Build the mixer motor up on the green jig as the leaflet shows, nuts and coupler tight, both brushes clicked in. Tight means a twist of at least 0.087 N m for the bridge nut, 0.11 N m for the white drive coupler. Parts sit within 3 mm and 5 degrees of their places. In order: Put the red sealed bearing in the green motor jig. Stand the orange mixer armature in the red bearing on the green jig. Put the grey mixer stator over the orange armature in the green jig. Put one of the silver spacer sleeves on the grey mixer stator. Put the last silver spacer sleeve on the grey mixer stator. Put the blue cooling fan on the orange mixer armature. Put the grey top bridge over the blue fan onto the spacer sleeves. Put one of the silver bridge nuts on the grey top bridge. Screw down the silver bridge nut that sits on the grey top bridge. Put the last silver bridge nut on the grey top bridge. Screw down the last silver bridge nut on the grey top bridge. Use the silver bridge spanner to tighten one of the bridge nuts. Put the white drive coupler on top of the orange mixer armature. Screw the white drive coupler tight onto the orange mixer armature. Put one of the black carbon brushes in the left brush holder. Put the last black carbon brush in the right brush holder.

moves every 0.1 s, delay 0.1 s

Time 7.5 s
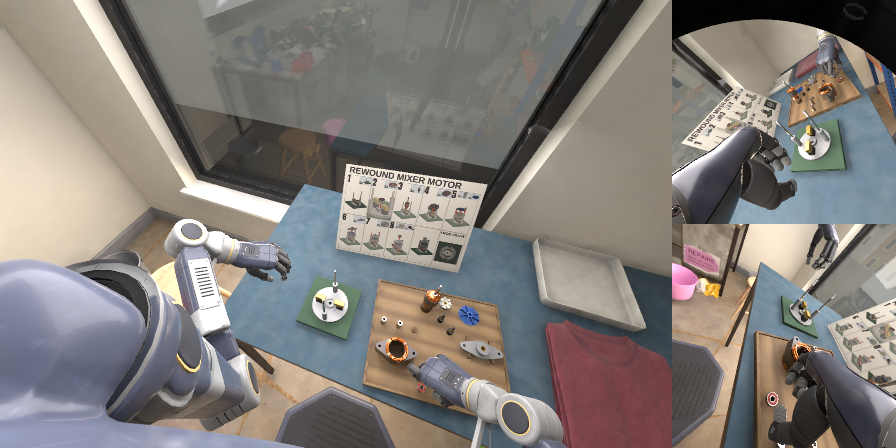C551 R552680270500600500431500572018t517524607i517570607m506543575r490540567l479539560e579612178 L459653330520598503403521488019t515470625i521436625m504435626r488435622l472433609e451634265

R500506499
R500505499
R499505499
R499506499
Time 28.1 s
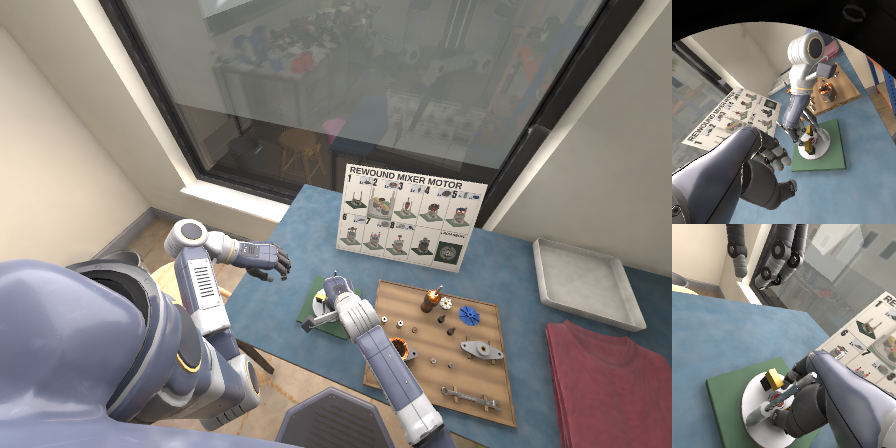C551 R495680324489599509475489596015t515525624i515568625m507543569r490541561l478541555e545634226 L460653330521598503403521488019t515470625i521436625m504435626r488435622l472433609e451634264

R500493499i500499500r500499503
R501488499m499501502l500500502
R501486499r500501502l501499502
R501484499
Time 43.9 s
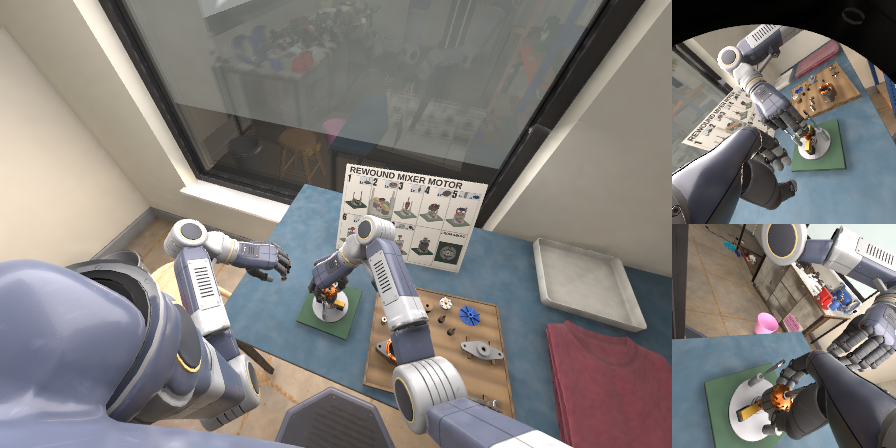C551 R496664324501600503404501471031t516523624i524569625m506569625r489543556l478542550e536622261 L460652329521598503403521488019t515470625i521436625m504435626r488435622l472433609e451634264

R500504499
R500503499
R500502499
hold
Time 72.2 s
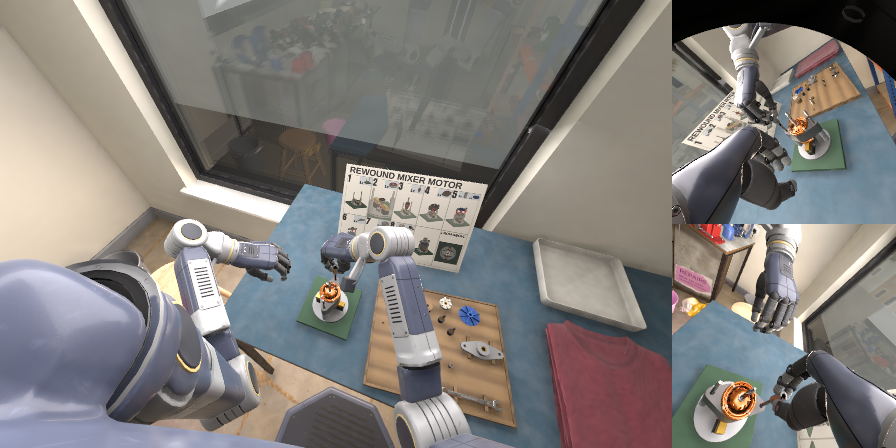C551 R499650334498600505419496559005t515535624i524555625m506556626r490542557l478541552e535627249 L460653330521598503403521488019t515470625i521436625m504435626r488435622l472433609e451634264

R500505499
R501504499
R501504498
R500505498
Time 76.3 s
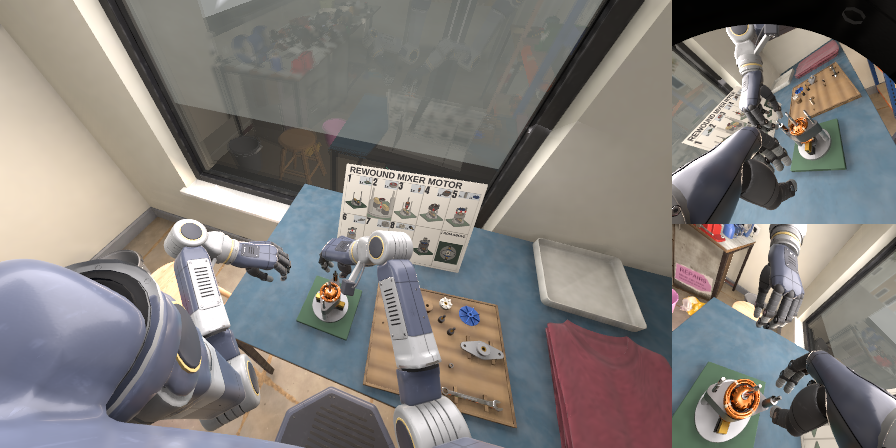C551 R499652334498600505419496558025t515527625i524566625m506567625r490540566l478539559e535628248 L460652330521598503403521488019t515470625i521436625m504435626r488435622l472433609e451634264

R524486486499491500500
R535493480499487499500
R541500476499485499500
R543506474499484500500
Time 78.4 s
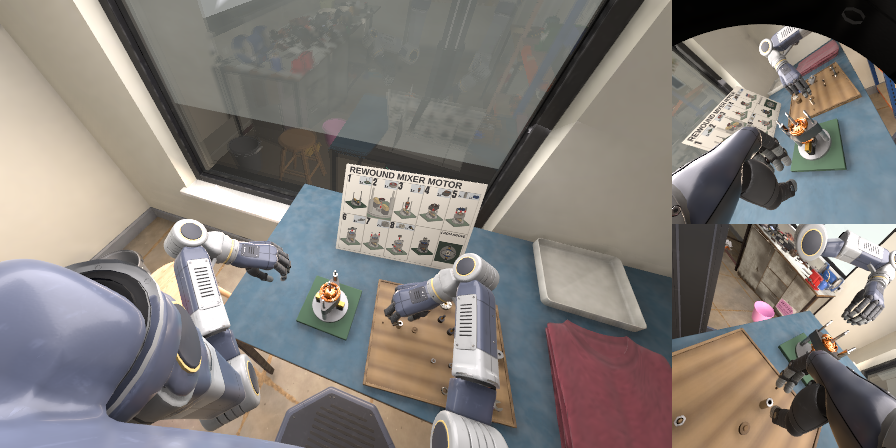C551 R544671307500600500400500494025t515527625i524566625m506567625r490540566l478539559e549631242 L459652330520598503403521488019t515470625i521436625m504435626r488435622l472433609e451634264

R500511500
R500515500
R501515499
R501513499500500500500
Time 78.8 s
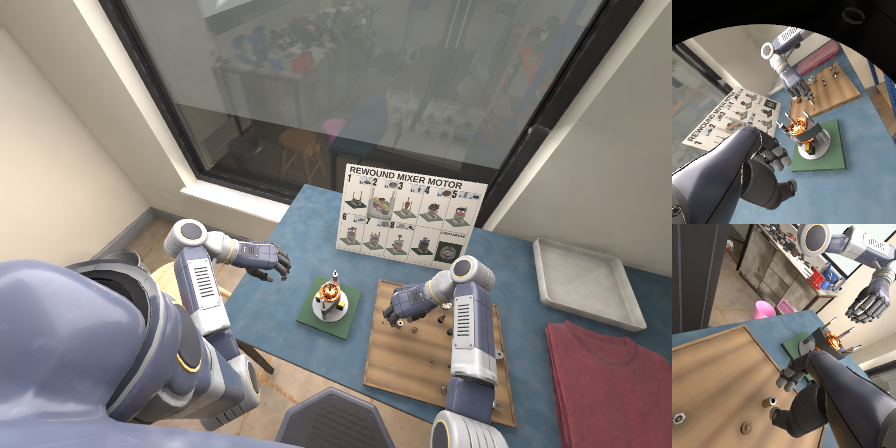C551 R544675307500600500400500493028t515525625i524568625m506569625r490540566l478539559e549631242 L459652330520598503403521488019t515470625i521436625m504435626r488435622l472433609e451634264

R500511499
R500509499
R500506498
R500504498
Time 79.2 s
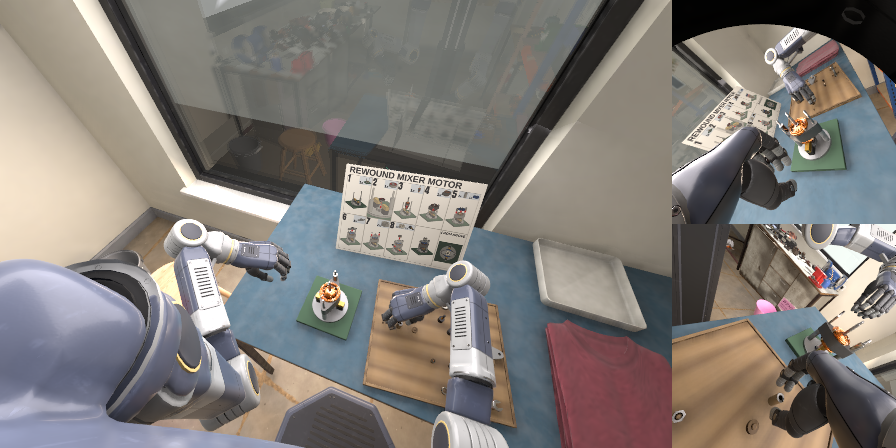C551 R544681307500600500400500493029t515525625i524568625m506569625r490540566l478539559e549632241 L459652330520598503403521488019t515470625i521436625m504435626r488435622l472433609e451634264

hold
hold
Rt500502500i500499500m500499500
Rt500506500i500495500m500495500
hold
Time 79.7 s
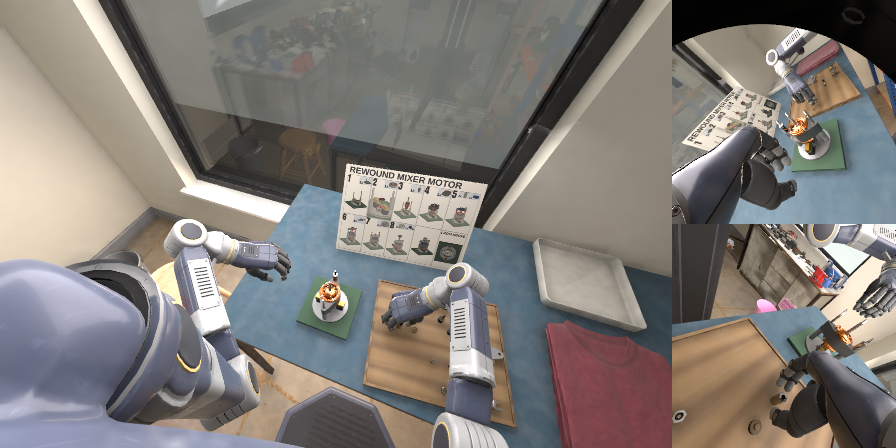C551 R544682307500600500400500493028t515526625i524568625m506568625r490540566l478539559e549632241 L459652330520598503403521488019t515470625i521436625m504435626r488435622l472433609e451634264

Rt500506500i500495500m500495500
Rt500505500i500494500m500495500
Rt500505500i500495500m500495500
Rt500505500i500494500m500495500
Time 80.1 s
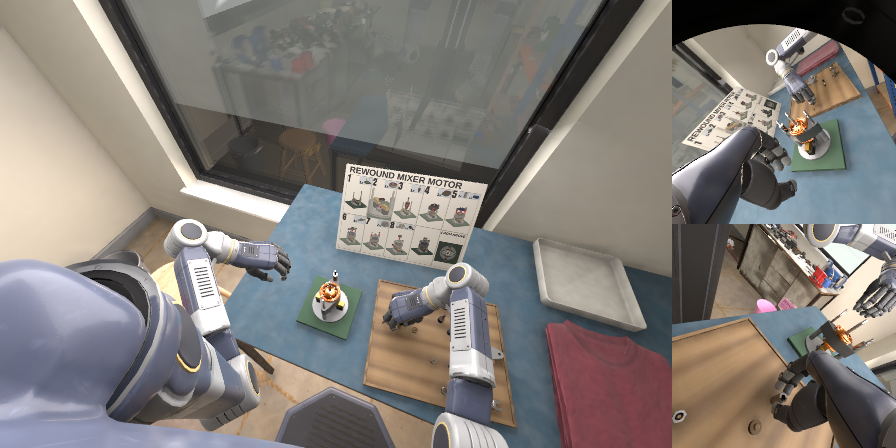C551 R544682307500600500400500493014t515533625i524561626m506562626r490540566l478539559e549632241 L459652330520598503403521488019t515470625i521436625m504435626r488435622l472433609e451634264

Rt500505500i500494500m500494500
Rt500505500i500494500m500494500
R500497499t500500499i500494499m500500499
R500493499t500505498i499498499m500498498e496499503
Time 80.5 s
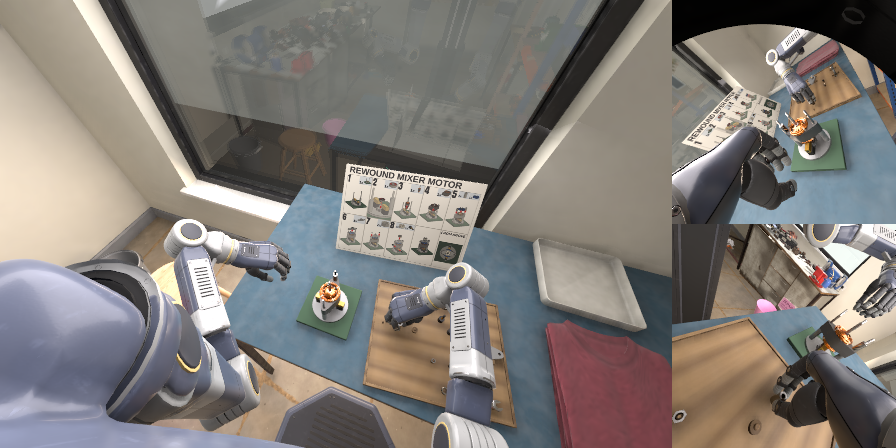C551 R544682307500600500400500493006t515535625i524555626m506557627r490540566l478539559e549632241 L459652330520598503403521488019t515470625i521436625m504435626r488435622l472433609e451634264

R501490499t501510496i499498498m500496497r500500498l501500499
R501489499t502514496i499497499m500494498r500500497l501501497
R500488499t501510498i499497499m500495499
R499486500t501509498i499496499r500500497
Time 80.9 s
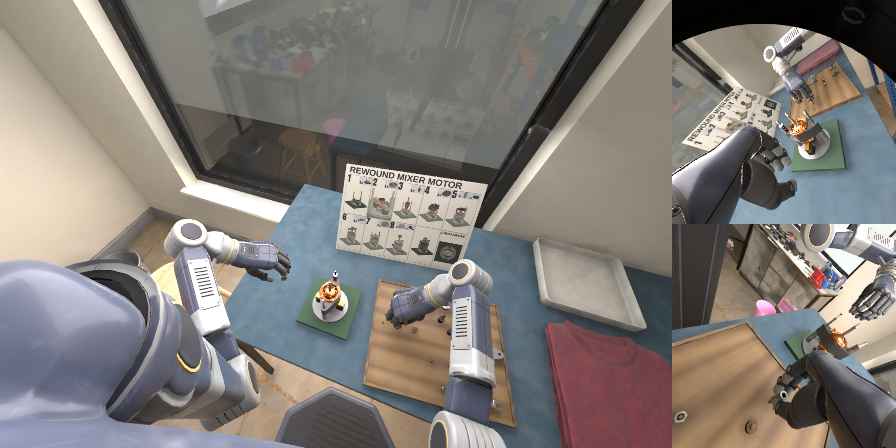C551 R544677307500600500400500493004t515537624i524556626m506558626r490540564l479539557e548631242 L459652330520598503403521488019t515470625i521436625m504435626r488435622l472433609e451634264

R494482500500499500500t500508498i498495498m500495498r500500497l500500498
R485478500500498500500i499495498l500500498
R475474501500497500500r500500497l500500498
R467471502500496500500l500501498
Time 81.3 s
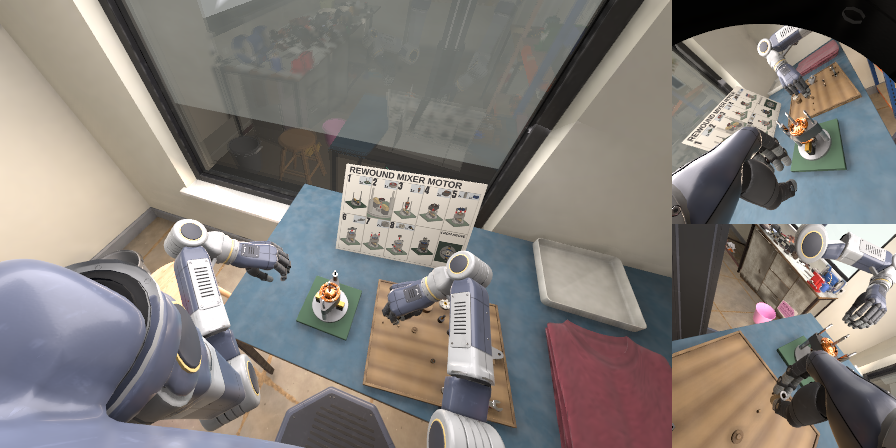C551 R540669308500600500400500491005t515537625i524555626m506557626r490540561l479540555e547631242 L459652330520598503403521488019t515470625i521436625m504435626r488435622l472433609e451634264

R461469502500496500500
R458469503500496500500i499496499r500501498l500501498
R456470503500496501500
R454471502500496501500
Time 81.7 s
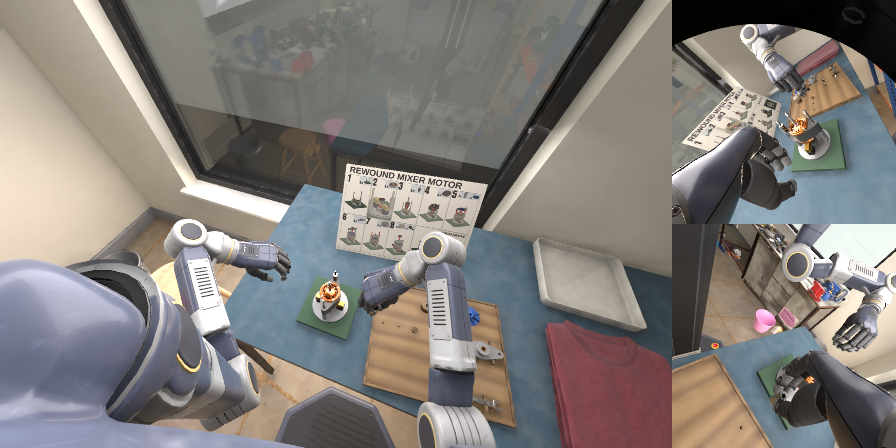C551 R522655310501600500401501485005t515537625i524555626m506557626r490541558l479541553e544630246 L459652330520598503403521488019t515470625i521436625m504435626r488435622l472433609e451634264

R455473502500496500500r500501499l500501499
R457476502500497500500
R462480502500497501500e482490514
R468485503500497501500t501509497r499501499
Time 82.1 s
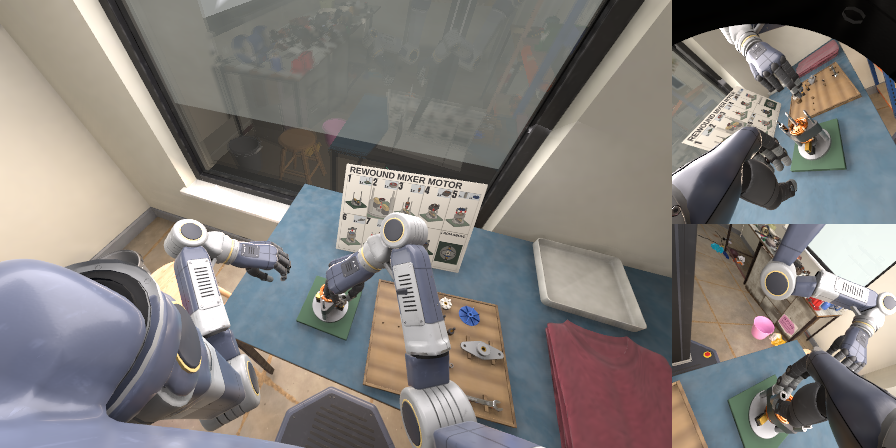C551 R502644311501600500402501479005t515537625i524555626m506557626r490542557l478542551e538626253 L460652330521598503403521488019t515470625i521436625m504435626r488435622l472433609e451634264

R475494502
R484503502500499500500
R492509501
R497509500
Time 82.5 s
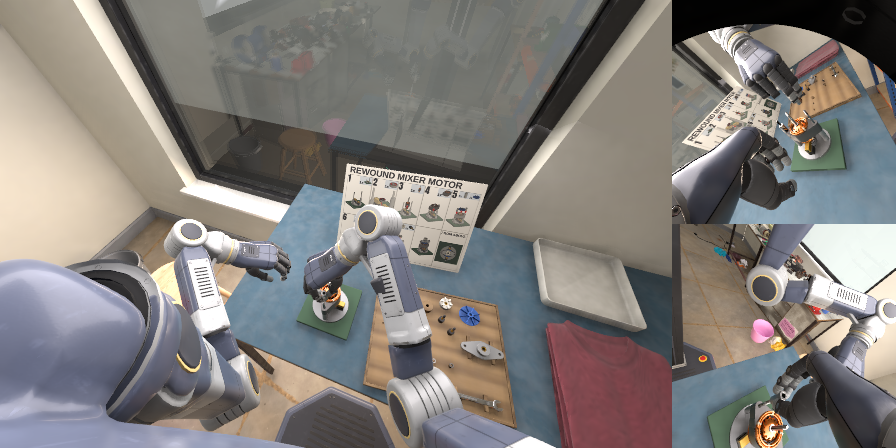C551 R492643313501600499403501476005t515537625i524555626m506557626r490542556l478542551e533623257 L460652330521598503403521488019t515470625i521436625m504435626r488435622l472433609e451634264

R500506499
hold
R501500499501500501500
hold
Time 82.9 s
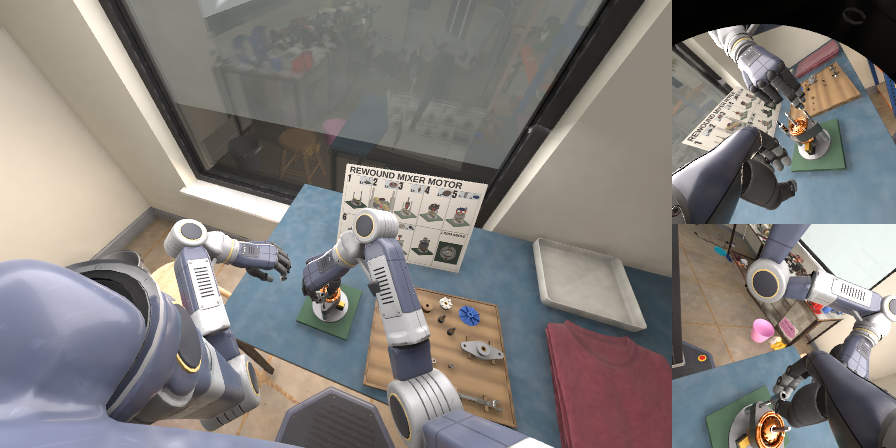C551 R492645313501600499403500476005t515537625i524555626m506557626r490542556l478542551e533623256 L460652329521598503403521488019t515470625i521436625m504435626r488435622l472433609e451634264

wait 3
R501500498
hold
R501499498
hold
hold
R501500499
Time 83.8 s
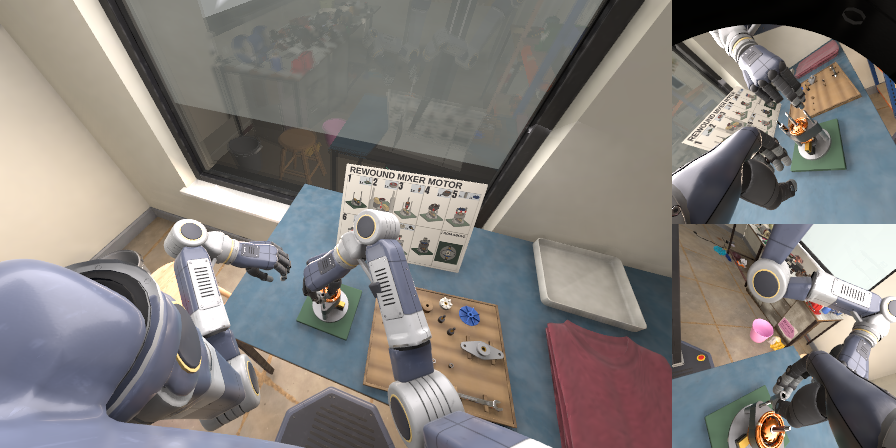C551 R492645313500600500403500476005t515537625i524555626m506557626r490542556l478542551e533624256 L460652330521598503403521488019t515470625i521436625m504435626r488435622l472433609e451634264

R501501500499500502500
R501503501498500504500
R501503500
R500502499
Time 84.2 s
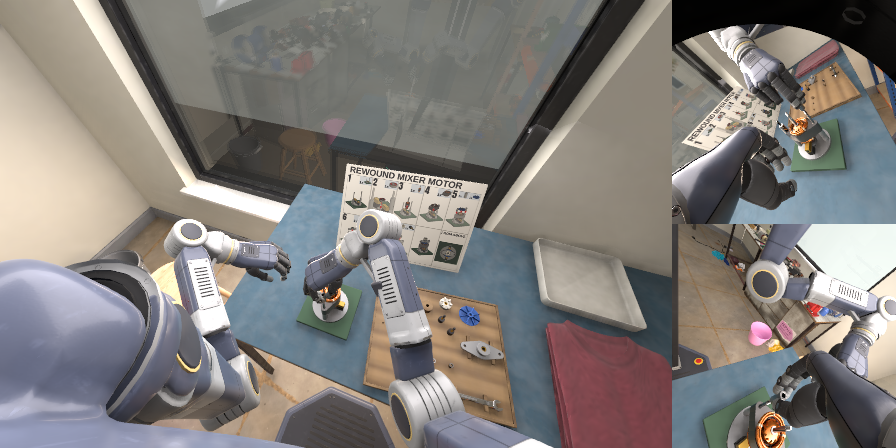C551 R492646314497600498403496476005t515537625i524555626m506557626r490542556l478542551e534624256 L460652330521598503403521488019t515470625i521436625m504435626r488435622l472433609e451634264

R500502498
R500502498
R500501499
R500501499
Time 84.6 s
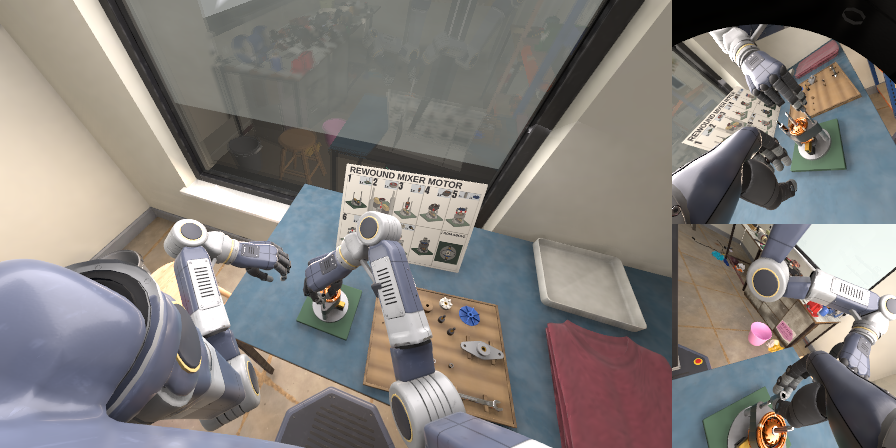C551 R492648314497600498403496476005t515537625i524555626m506557626r490542556l478542551e534624256 L460652330521598503403521488019t515470625i521436625m504435626r488435622l472433609e451634264

R501501499
R501501499
R501501500
R500501500
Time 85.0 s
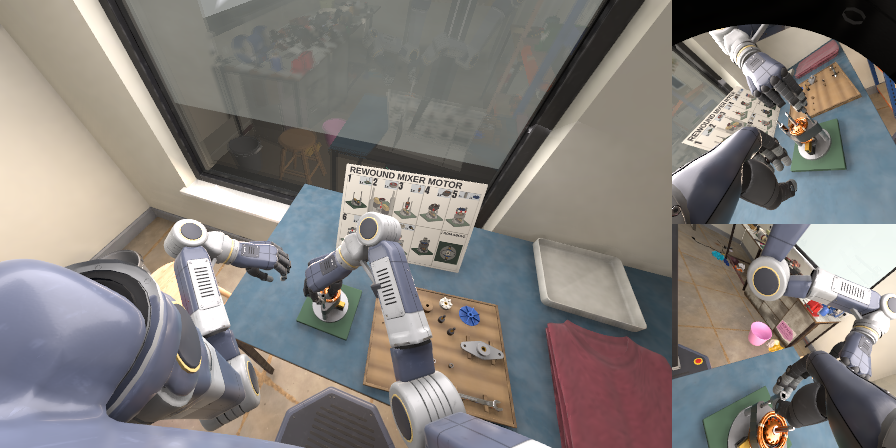C551 R492648314497600498403496476005t515537625i524555626m506557626r490542556l478542551e534624256 L460652329521598503403521488019t515470625i521436625m504435626r488435622l472433609e451634264

R500502499
R500504498
R501505498
R501505499
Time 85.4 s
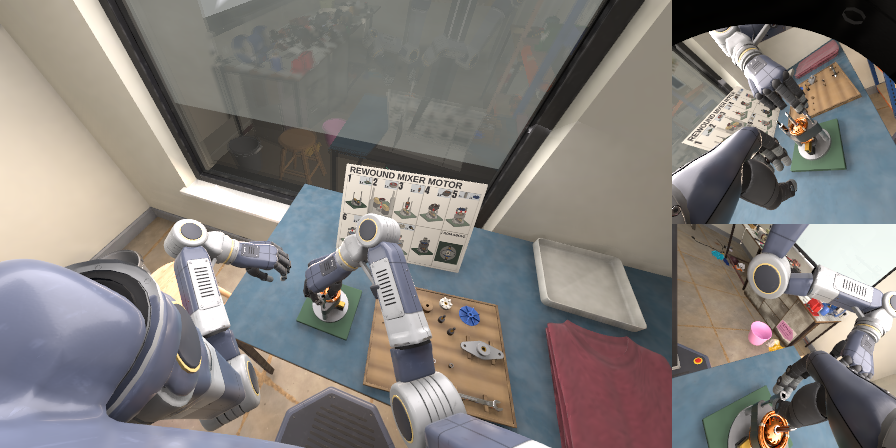C551 R492650314497600498403496476005t515537625i524555626m507557626r490542556l478542551e534624255 L460652330521598503403521488019t515470625i521436625m504435626r488435622l472433609e451634264

R501504499
R500504499
R500504499
R501504498
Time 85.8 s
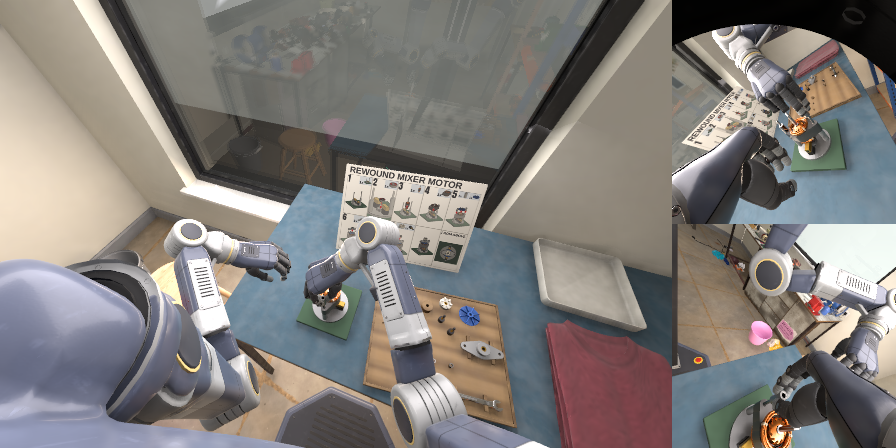C551 R492652314497600498403496476005t516537625i524555626m507557626r490542556l478542551e535624255 L460652330521598503403521488019t515470625i521436625m504435626r488435622l472433609e451634264

R501505498
R501505499
R501505499
R501505498
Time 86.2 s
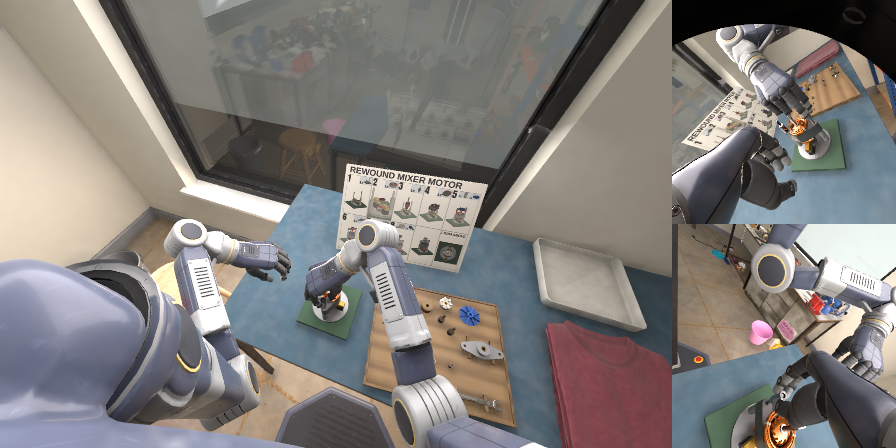C551 R492654314497600498403496476004t516537625i524555626m507557626r490542556l478542551e535625254 L460652330521598503403521488019t515470625i521436625m504435626r488435622l472433609e451634264

R501505498
R500504499
R500504499
R500504499
